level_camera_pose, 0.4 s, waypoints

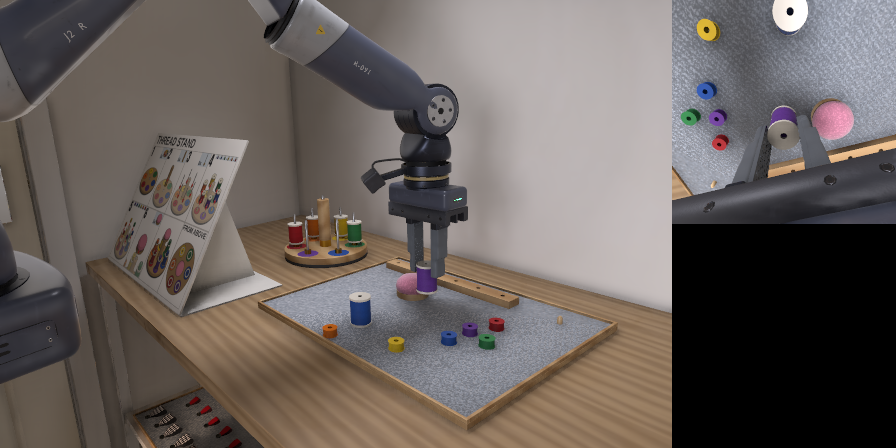R 121 253 717, 0 100 0, -61 0 79, 30. Base. Camera 333, -1 25 97, 100 5 0
R530563429500600500439500579030 B500500500

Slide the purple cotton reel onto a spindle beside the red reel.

R508553461500600500428500569025
